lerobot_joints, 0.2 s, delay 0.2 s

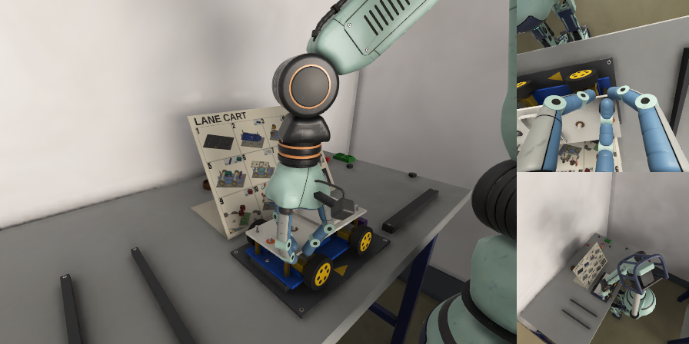R joints -47 -4 131 -11 46 5, 205 224 93, 0 0 -100, 66 75 0, 16, tips 0 -21 147, 19 5 146, 6 3 135. Torso joints 165. Base. Camera -20 488 360, 71 -60 -37, -64 -77 0
{"j1.pos": -46.6, "j2.pos": -4.3, "j3.pos": 131.4, "j4.pos": -11.1, "j5.pos": 46.1, "j6.pos": 5.2, "grip.pos": 11, "thumb_x.pos": 0.0, "thumb_y.pos": -20.9, "thumb_z.pos": 146.6, "index_x.pos": 19.4, "index_y.pos": 4.6, "index_z.pos": 146.5, "middle_x.pos": 6.3, "middle_y.pos": 3.0, "middle_z.pos": 134.5, "t1.pos": 164.8, "forward.pos": 0.0, "left.pos": 0.0, "turn_left.pos": 0.0}

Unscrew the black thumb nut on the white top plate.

{"j1.pos": -45.0, "j2.pos": -3.3, "j3.pos": 130.1, "j4.pos": -10.8, "j5.pos": 46.3, "j6.pos": -27.0, "grip.pos": 32, "thumb_x.pos": 0.0, "thumb_y.pos": -23.8, "thumb_z.pos": 146.9, "index_x.pos": 20.4, "index_y.pos": 11.6, "index_z.pos": 146.5, "middle_x.pos": -41.8, "middle_y.pos": 23.4, "middle_z.pos": 148.3, "t1.pos": 164.8, "forward.pos": 0.0, "left.pos": -0.1, "turn_left.pos": 0.0}
